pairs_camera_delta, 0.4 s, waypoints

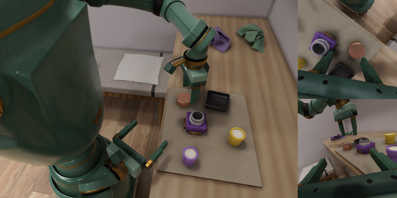R -2 108 611, 64 -59 50, 77 45 -45, 110. L 140 -26 687, 4 67 74, -19 -72 66, 69. Base. Camera 601, -4 -67 -74

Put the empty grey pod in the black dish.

R: position x=+0 y=+0 z=+0 | L: position x=+16 y=+47 z=-44 rotation rx=-0.4 ry=-8.5 rz=-9.5 grip=-3
